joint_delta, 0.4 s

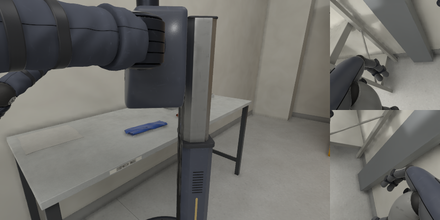R joints 91 0 -118 75 57 -57 92, 604 74 902, 0 0 -100, 100 5 0, 58, tips 15 10 124, 24 83 126, 6 83 126, -10 40 66, -21 39 59. L joints 92 51 -118 90 63 -32 46, 621 275 901, 0 0 -100, -98 22 0, 58, tips 15 -10 125, 24 -83 125, 6 -83 125, -10 -40 66, -22 -39 59. Torso joints 736. Base. Camera 49 636 1211, -8 -95 -29, -100 8 0

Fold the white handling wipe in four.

R500500500501499499501501t500500500i500500500m500500500r500500500l500500500 L500501500502497500502501t500500500i500500500r500500500l500500500 B500500356
